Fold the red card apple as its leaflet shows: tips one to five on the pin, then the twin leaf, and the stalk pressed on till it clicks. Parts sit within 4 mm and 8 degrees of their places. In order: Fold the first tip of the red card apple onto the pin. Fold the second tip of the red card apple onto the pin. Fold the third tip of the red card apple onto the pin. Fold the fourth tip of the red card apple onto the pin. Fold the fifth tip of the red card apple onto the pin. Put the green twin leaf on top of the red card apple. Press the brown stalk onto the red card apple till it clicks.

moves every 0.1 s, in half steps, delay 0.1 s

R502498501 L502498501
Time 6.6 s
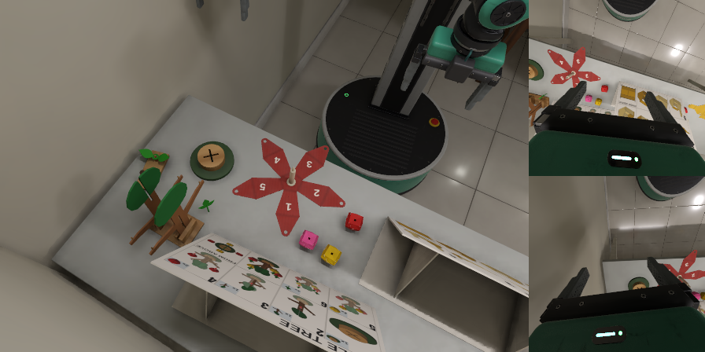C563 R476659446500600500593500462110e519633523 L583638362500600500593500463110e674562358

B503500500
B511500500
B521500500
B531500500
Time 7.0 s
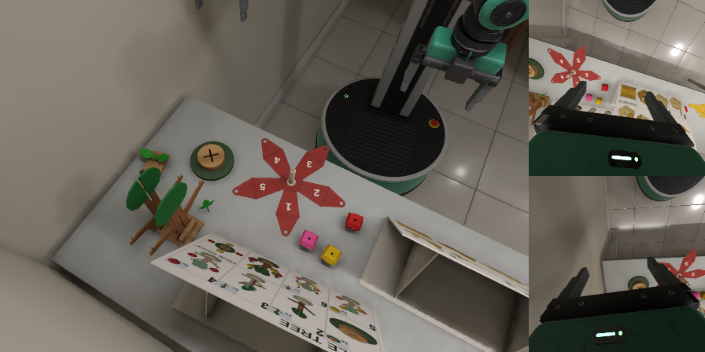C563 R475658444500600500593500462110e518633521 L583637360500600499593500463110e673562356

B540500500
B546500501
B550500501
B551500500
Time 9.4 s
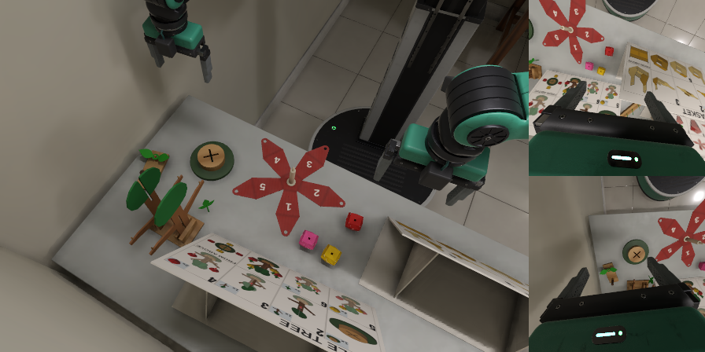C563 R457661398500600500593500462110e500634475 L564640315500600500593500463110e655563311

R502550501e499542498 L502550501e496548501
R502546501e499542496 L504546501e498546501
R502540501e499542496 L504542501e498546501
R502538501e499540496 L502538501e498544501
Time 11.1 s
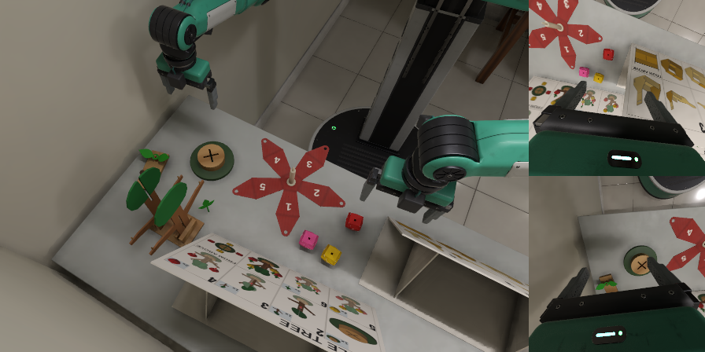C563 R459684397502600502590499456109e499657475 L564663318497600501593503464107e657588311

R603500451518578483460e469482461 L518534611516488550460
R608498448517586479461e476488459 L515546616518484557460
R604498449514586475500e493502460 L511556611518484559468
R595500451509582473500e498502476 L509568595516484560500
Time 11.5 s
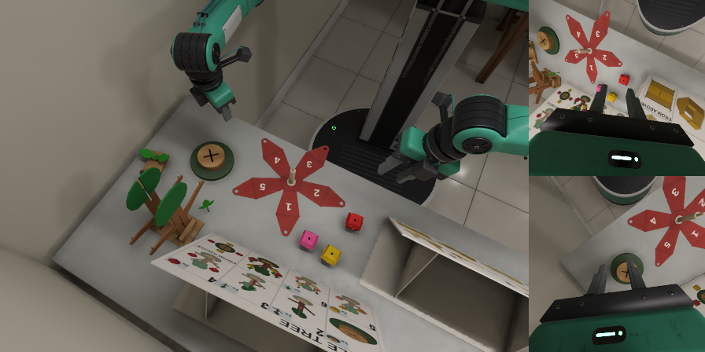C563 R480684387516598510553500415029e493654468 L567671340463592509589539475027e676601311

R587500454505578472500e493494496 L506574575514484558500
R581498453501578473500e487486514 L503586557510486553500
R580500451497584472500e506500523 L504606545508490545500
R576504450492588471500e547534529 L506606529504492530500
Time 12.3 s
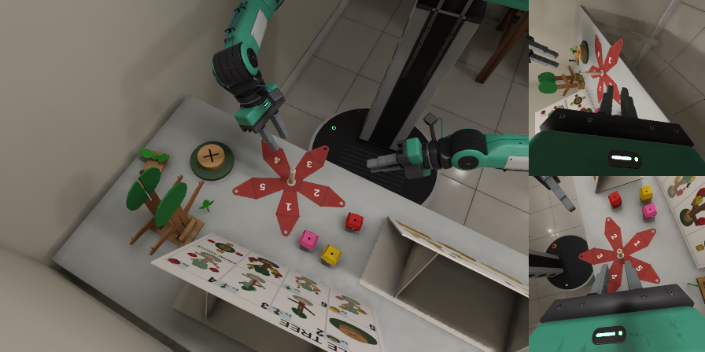C563 R513686365544582464436500423030e507663474 L569705360419557511557582493015e701646340

R527522468474590486500
R519530478478568494500e664540517
R515544488489532499500e612522501
R511542493e549508497
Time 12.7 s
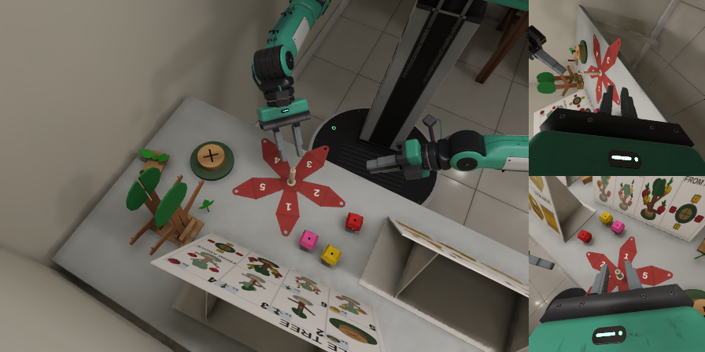C563 R520691359519569430403501474030e540674481 L569706361419557511557582493015e701647340

R503524497e514502498
Re502502501
R501498504
hold
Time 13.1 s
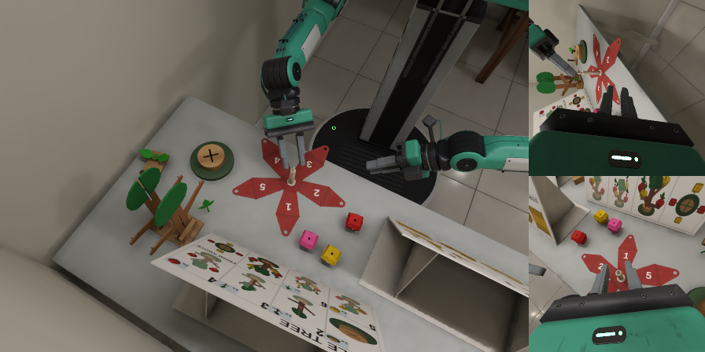C563 R521697357516568429403500477030e547675481 L569706360419557511557582493015e701646340

hold
hold
R503530495498502501500
R505560488498504499500
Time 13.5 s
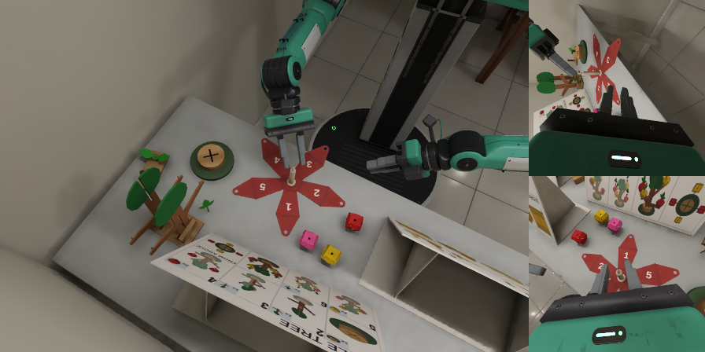C563 R521696358516569429403500477030e547675481 L569706360419557511557582493015e701647340

R507574481
R506566478
R504550482
R502530491501500502493
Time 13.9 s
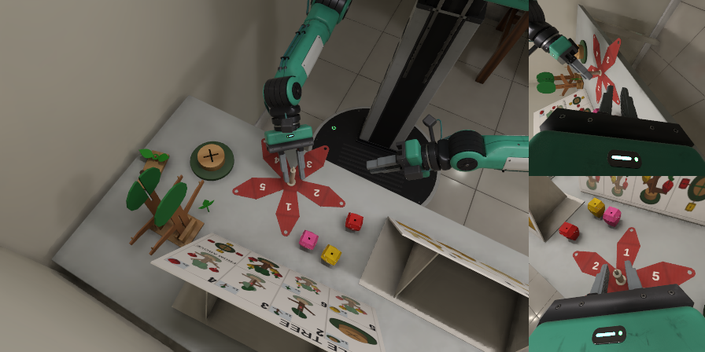C563 R522711354516568428402501479030e550676478 L569706360419557511557582493015e701647340

R501512498 L501498502
hold
R502498501
R502498501500500500477
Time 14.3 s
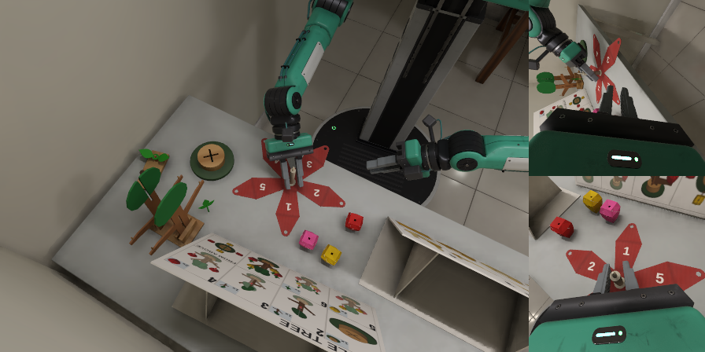C563 R522715352515568428402500479023e551676476 L569706360419557511557582493015e701647340

hold
hold
hold
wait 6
R507482517e498496517
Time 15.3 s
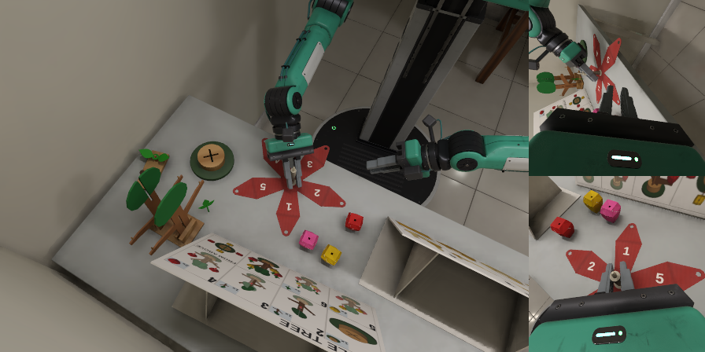C563 R522715352515568428402500479012e551676476 L569706360419557511557582493015e701647340

R517468531500498500500e498492532
R525470539500484500500e477488537
R529478538500464500500e442486532
R524488527499442498500
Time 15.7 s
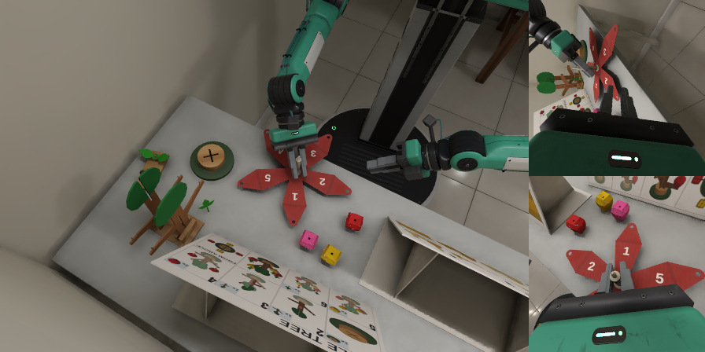C563 R526710358521568430404500471012e549675482 L569706361419557511557582493015e701646340

R517496516499426498500
R511498511500418500500
R512498513500416500500 L500502500
R511496516500416500500 L501514502498500501500
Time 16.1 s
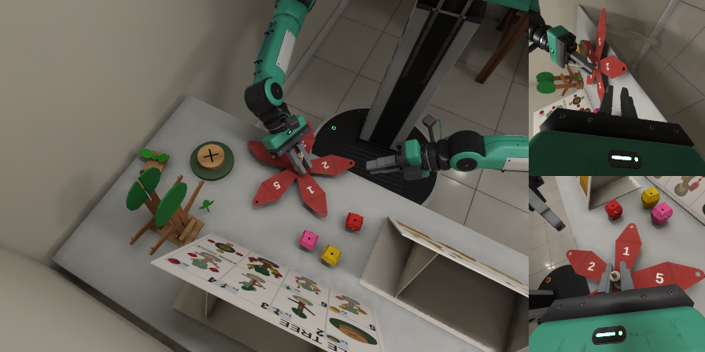C563 R530709362554568451433500426012e526670480 L569706360419557511557582493015e701647340

R507496519500416500500 L501526502e498520521
R505496519500416500500 L501528502e499524525
R503496518500418500500 L501526502
R500498515500430500500 L501514502
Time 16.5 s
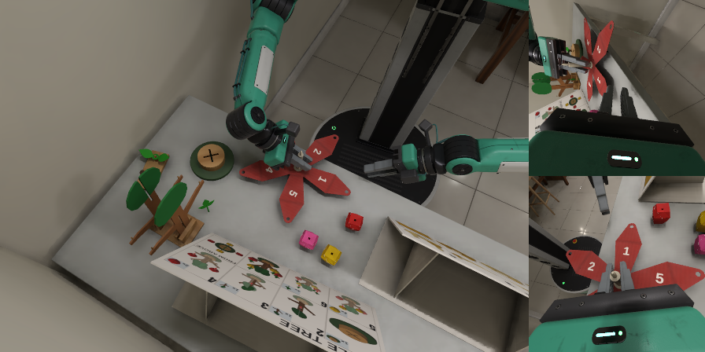C563 R532709366573568491489499401012e508665464 L569712360419557510557582493015e701650344

R497498511500446500500
R498496507500470500500
R501496504
hold
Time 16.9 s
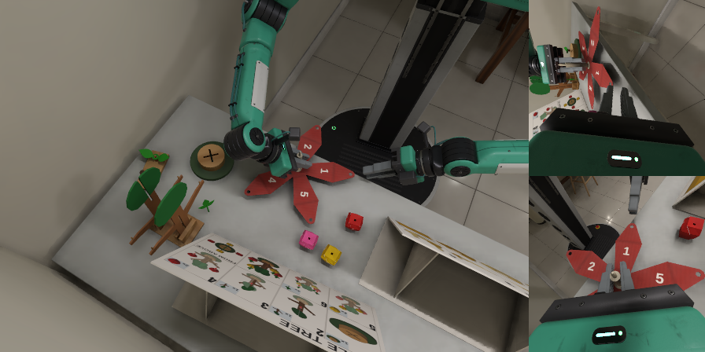C563 R531709367572568516522499402012e503662451 L569713360419557510557582493015e701651345

hold
hold
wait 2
R502498501
R504498501 L501496502
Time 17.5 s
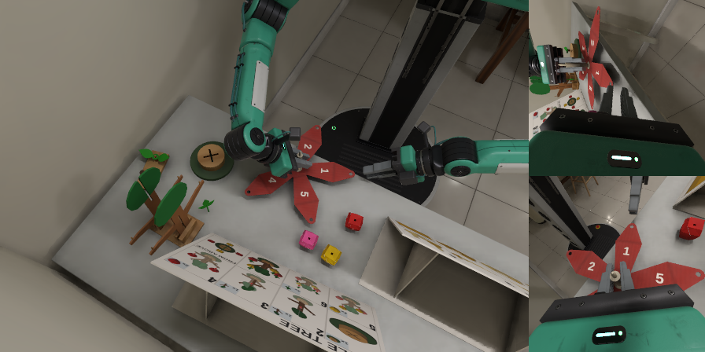C563 R531709367572568515522499402012e503662451 L569713360419557510557582493015e701651345

hold
hold
hold
L485500500499498498500
L470502498
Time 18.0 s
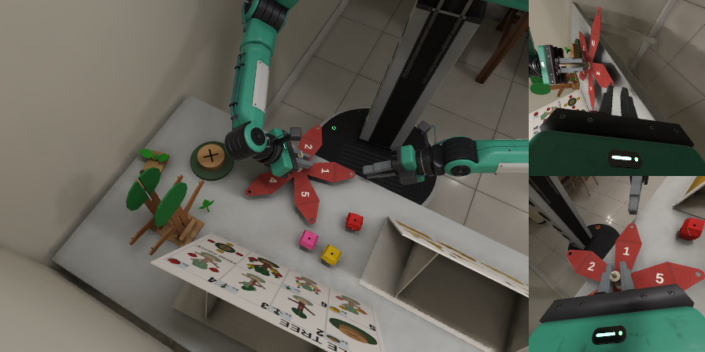C563 R532709367572568515522499402012e503662451 L569713360419557510557582493015e701651345

L465510499499500498500
L468516503499500498500
L469510506
L472500505
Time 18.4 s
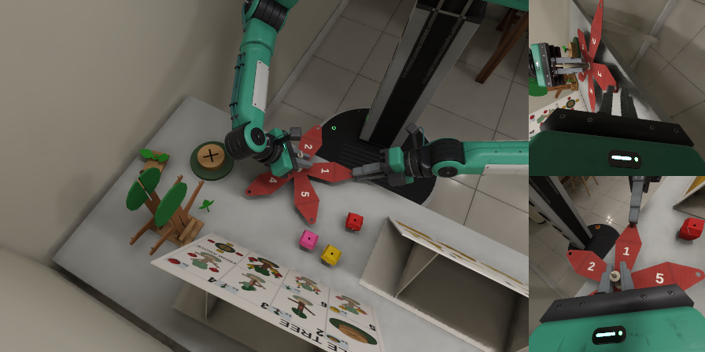C563 R532709367572568515522499402012e503662451 L561715360420559510558581493015e693653345

R502504501 L480488503
R502510501 L488478503
R502514501 L486466504501500502500
R501518502501500502500 L484458502501500504500
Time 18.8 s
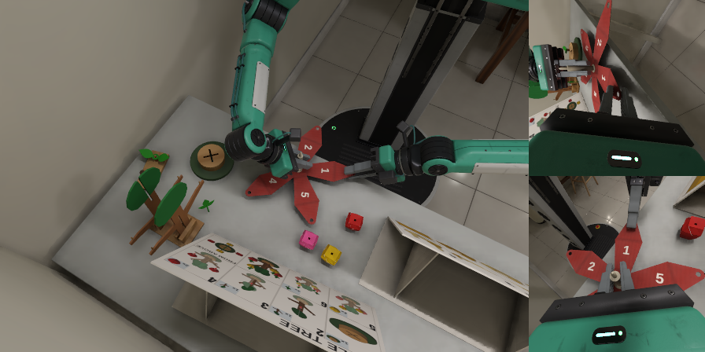C563 R532710367572568515522499402012e503662451 L557713361420559509558581493015e689654345

R501520502 L476454504501500504500
R502516499 L469456506499500504500
R502508499 L462454506500500506500
L458454507502500506500
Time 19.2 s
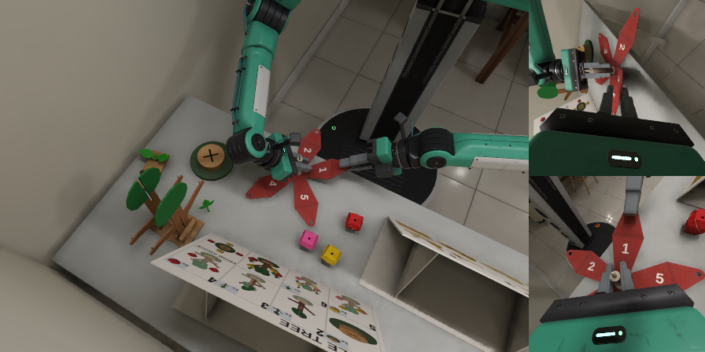C563 R532714367571568516522500402012e504663450 L551704362418557510556582493015e686654344

R501498502 L452456507502500506500
L448466508
L450474507499500498500
L458484507498500492500
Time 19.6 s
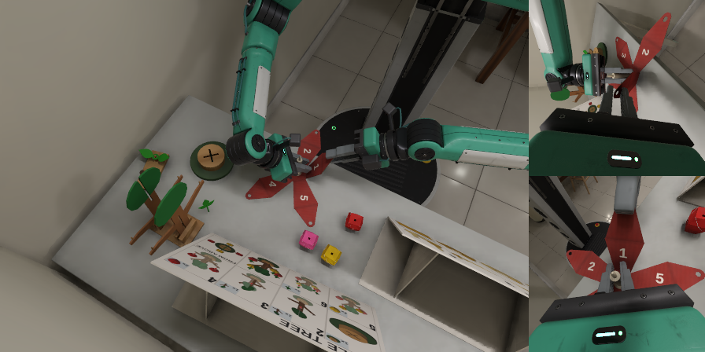C563 R532715367571568516522500402012e504663450 L540696363416554510553584494015e678655344

L466492505498500484500
L472498505498500478500
L476502504496500476500
L480506503496500476500
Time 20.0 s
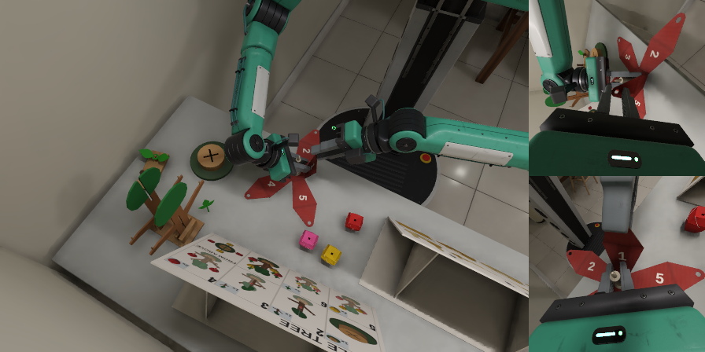C563 R531715367572568516521500402012e504663450 L533694364423564509563577493020e666652342

L485510504498500476500
R502498501500500500514 L491510505498500478500
R502498501500500500509 L497504503498500486500
L501500502
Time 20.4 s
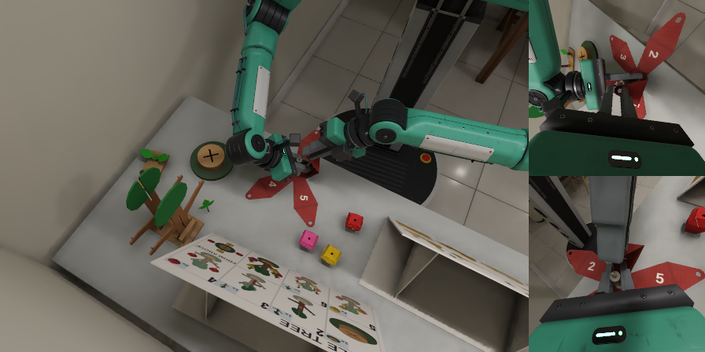C563 R532715367572568516522500402022e504663450 L529696364436576508576565491015e655648340

hold
R498494501500500500506
R474472495 L502498499499500498500
R447450489499498502500e462472483 L500500500498500494500
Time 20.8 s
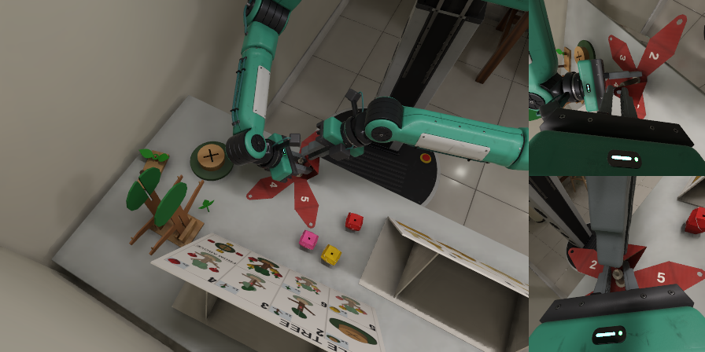C563 R531715367572568516522500402028e504663450 L528696364438578508577563491015e653648339

R429450492498492509500e443458482 L498502501497500490500
R421460499496486516500e441452481 L499502502498500484500
R419462506493482521500e435442489 L497502503499500480500
R419460514492480523500e439442498 L497502503498500476500
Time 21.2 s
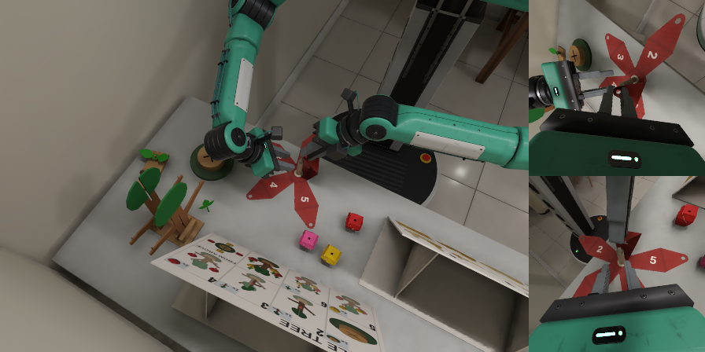C563 R517705366566573518527499404027e494655447 L528697364444582507582557490015e649646339

R420460520492480523500e450448505 L497504503497500474500
R425460522493480521500e449442510 L495504504497500472500
R438464523494484516500e456448512 L492502502497500472500
R453472519495488512500e472466512 L494502502495500474500
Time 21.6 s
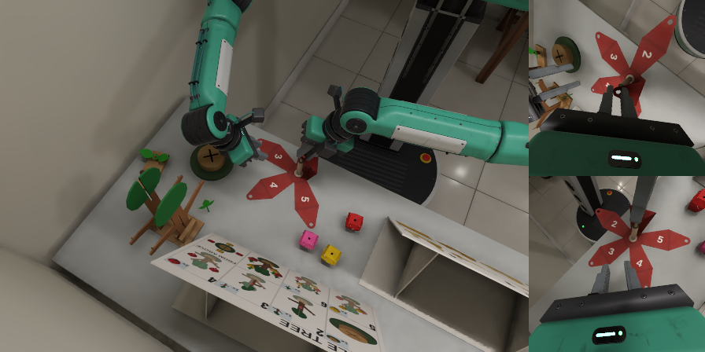C563 R499697369550584522542499409027e481642449 L526698364461592505591540489015e638641339

R478484510e489484505 L496502501497500480500
L499502502498500486500
L501500502500500492500
R502498501
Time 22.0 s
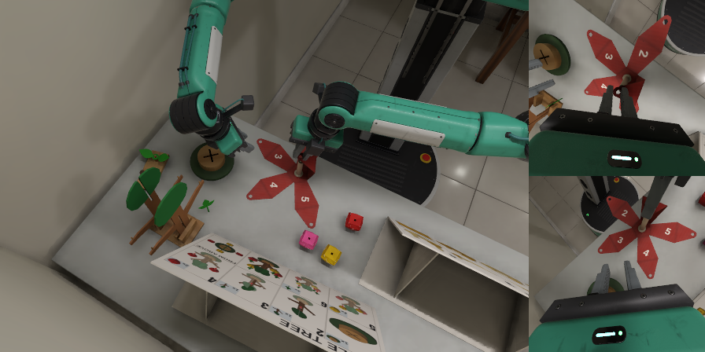C563 R492694372545586523546500411027e477637451 L525699365476597503596524489015e628637342

hold
hold
hold
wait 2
L506496500
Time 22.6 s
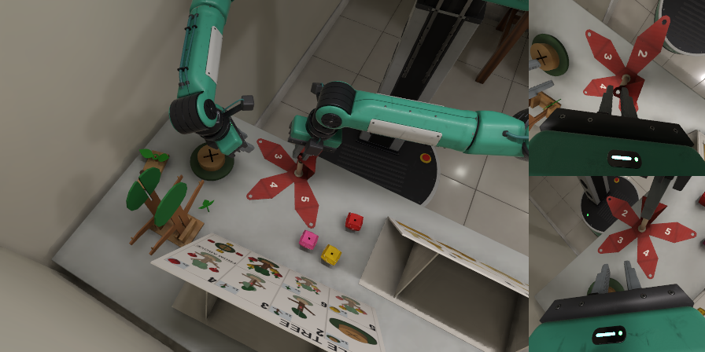C563 R492694372545586523546500411027e477637451 L525699365477597503597523489015e628637342

L508494500498502501500
L510494499
L508494500500502500500
L506496500
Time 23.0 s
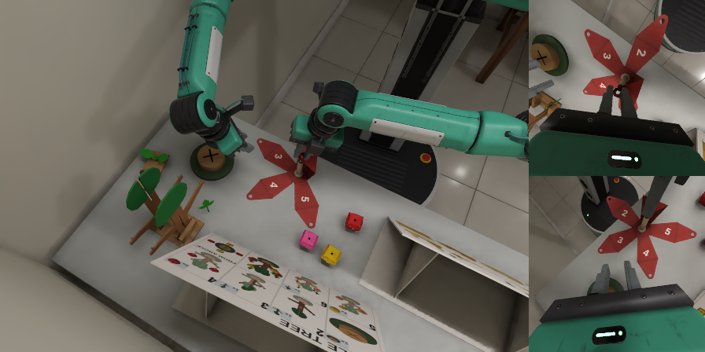C563 R492694372545586523546500411027e477637451 L526698365477597502596523488015e628636341

hold
hold
hold
hold
hold
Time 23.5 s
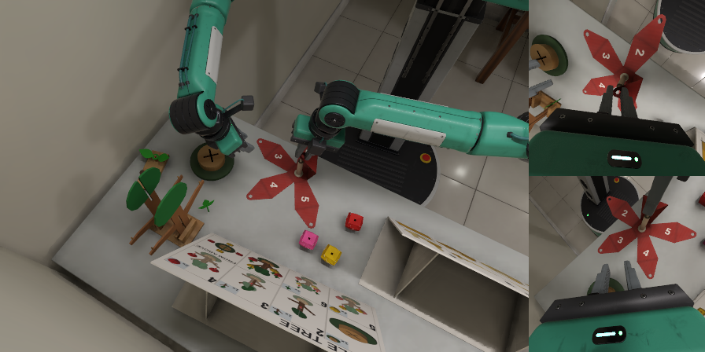C563 R492694372545586523546500411027e477637451 L526698364477597503596523487015e629636341

L504498501
hold
hold
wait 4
L499510502496500478500
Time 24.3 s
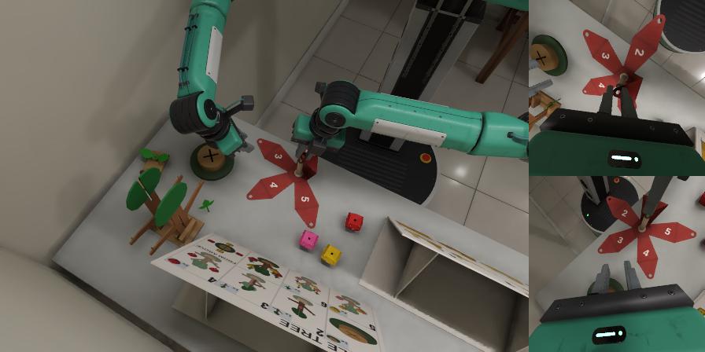C563 R492694372545586523546500411027e477637451 L526698364477597503596523487015e629636341

L496520501493500458500
R501498502 L493518504494500456500
L499514502495500466500
L504512501498500486500
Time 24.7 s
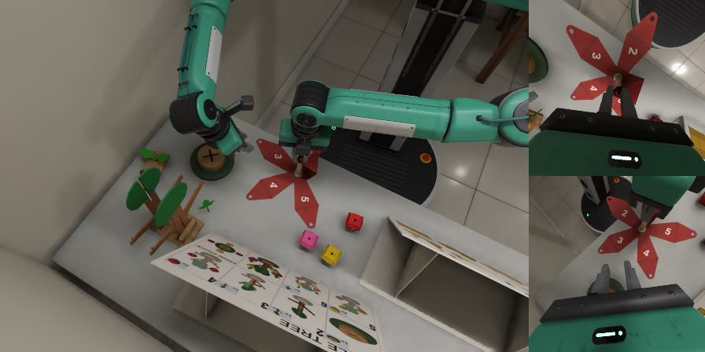C563 R492694372545586523546500411027e477637451 L525702365503600499599497487015e616632347

L509516502501500504500
L507516502500500508500
L504508501
hold
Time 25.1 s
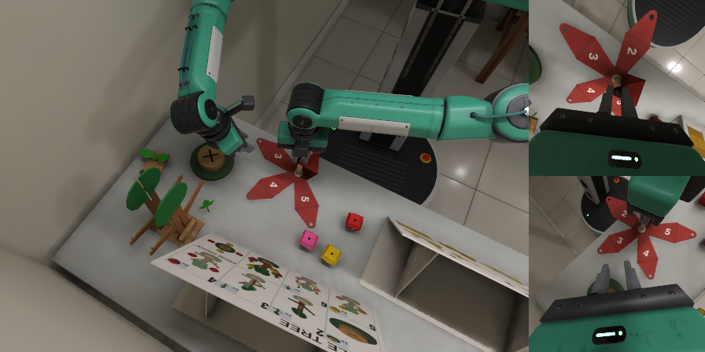C563 R493694371545586523546500411027e477637451 L525704365504600499599496487015e613631349

hold
hold
L504478501
L510458499501500504500
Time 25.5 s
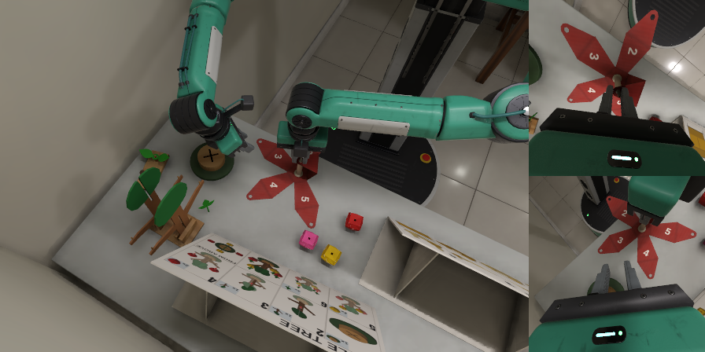C563 R492694372545586523546500411027e477637451 L525704365504600499599496487015e613632349

L532454495504500524500
R504496501500500500494 L558464492505500542500e625530427
R527494493501496502500 L590480488508500552500e670548431
R554494483499488502500 L614498486509500556500e702552449
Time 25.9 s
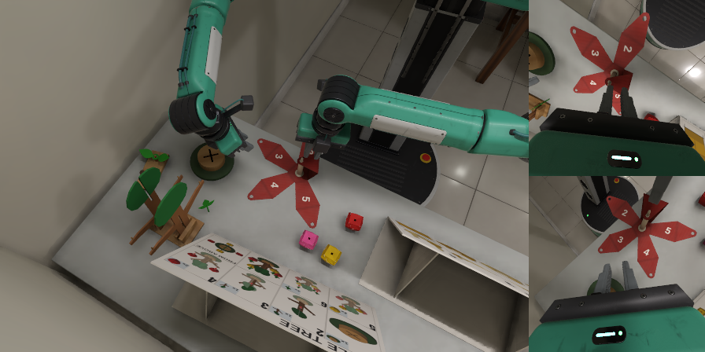C563 R493694371545586523546500411021e477637451 L533695363483599501598517487015e628633339

R581494476498480501500e512508459 L624518483509498556500e715550475
R600494473500474500500e512506445 L622530485508498554500e715542504
R611500474500466500500e515504432 L610548487509500558500e708538533
R606506479500460500500e517504427 L594562489509500562500e684530553
